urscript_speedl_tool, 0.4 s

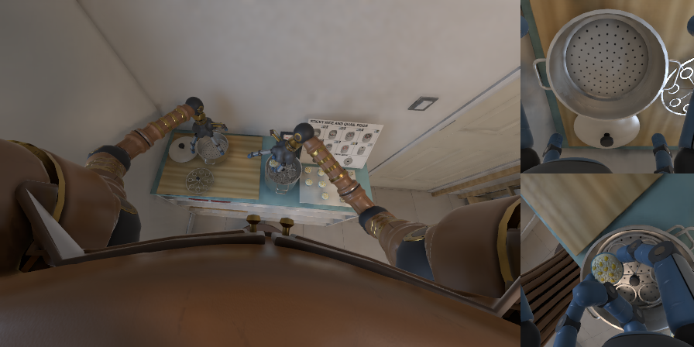R 74 833 420, -35 94 1, 94 35 -3, 96, tips 0 -141 158, 30 1 179, 0 -26 113, -31 0 180. L -309 908 612, 0 100 -1, 67 0 -74, 195, tips 0 124 169, 123 0 170, 0 -124 170, -124 0 170. Base. Camera 1051, 0 92 39, 100 0 0

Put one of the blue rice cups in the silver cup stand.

speedl(in_tool([-0.001, 0.005, 0.000, 0.00, 0.00, 0.00]), a=5) # right
rq_move(131) # right
set_thumb([0.000, 0.000, 0.000]) # right
set_index([0.000, 0.000, 0.000]) # right
set_middle([0.000, 0.000, 0.000]) # right
set_ring([0.000, 0.000, 0.000]) # right
speedl(in_tool([0.002, 0.001, -0.002, 0.00, 0.00, 0.00]), a=5) # left
rq_move(1) # left
set_thumb([0.000, 0.000, 0.000]) # left
set_index([0.000, 0.000, 0.000]) # left
set_middle([0.000, 0.000, 0.000]) # left
set_ring([0.000, 0.000, 0.000]) # left
set_base([0.000, 0.000, 0.000])
